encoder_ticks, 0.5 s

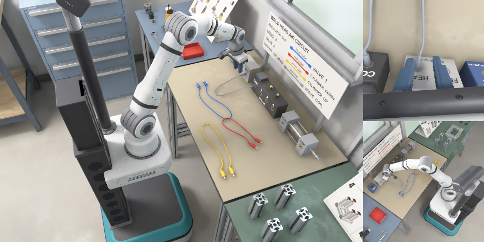R joints -24 32 91 -4 44 13, 636 244 92, 22 5 -97, -23 97 0, 28. Torso joints 432. Base. Camera -8 -802 1059, 20 62 -76, 95 -32 -1
1776,2415,3083,2006,2547,2198,28,432,0,0,2048

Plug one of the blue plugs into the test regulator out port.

1756,2320,3220,2142,2540,1644,28,432,0,0,2048
